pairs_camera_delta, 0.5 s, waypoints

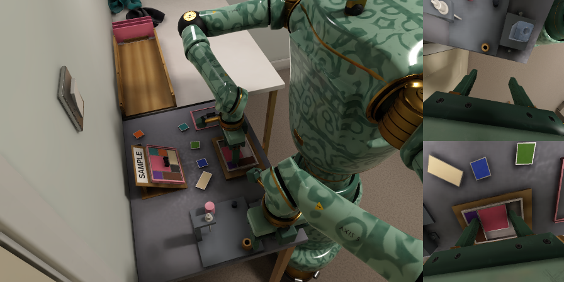R 61 29 912, 5 65 76, -27 -72 64, 67. L 131 208 625, 5 65 76, 96 -23 14, 70. Base. Camera 746, -5 -65 -76

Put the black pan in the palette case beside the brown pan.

R: position x=-23 y=-43 z=-47 rotation rx=-0.7 ry=-1.3 rz=+1.6 | L: position x=+0 y=+0 z=+0 | base forward=+0 left=+0 turn_left=+0.0
